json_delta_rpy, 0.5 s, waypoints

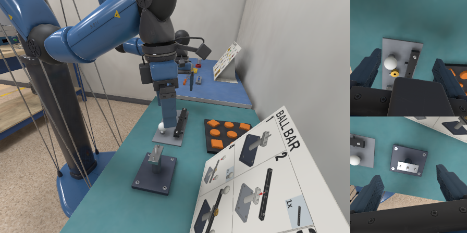R 606 -219 238, 11 5 -99, 54 -84 1, 94. L 506 207 126, 10 -7 -99, 98 18 9, 94. Base. Camera 737 -535 435, -27 80 -53, 93 36 6

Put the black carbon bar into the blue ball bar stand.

{"right": {"position": {"x": -1.1, "y": 0.3, "z": 0.7}, "rotation": {"roll": 0.0, "pitch": -0.1, "yaw": 0.0}}, "left": {"position": {"x": -1.2, "y": 0.2, "z": 0.6}, "rotation": {"roll": 0.0, "pitch": -0.1, "yaw": 0.0}}, "base": {"forward": 16.9, "left": -1.9, "turn_left": 0.4}}
